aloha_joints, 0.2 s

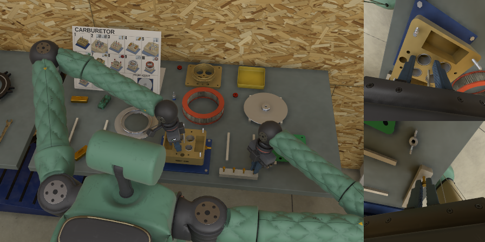R joints 94 87 -94 139 102 -88 -81, 449 -378 51, -14 16 -98, -72 -69 0, 9. L joints 112 27 -103 135 -85 66 36, 476 -59 101, 6 -17 -98, 94 34 0, 37. Torso joints 529. Base. Camera -575 -334 1512, 63 15 -76, 21 -98 -2
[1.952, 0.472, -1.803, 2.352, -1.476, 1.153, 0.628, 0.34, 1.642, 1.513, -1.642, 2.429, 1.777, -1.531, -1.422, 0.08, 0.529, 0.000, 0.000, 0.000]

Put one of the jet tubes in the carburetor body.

[1.956, 0.475, -1.797, 2.350, -1.466, 1.157, 0.623, 0.34, 1.650, 1.512, -1.631, 2.429, 1.791, -1.542, -1.418, 0.00, 0.529, 0.000, 0.000, 0.000]
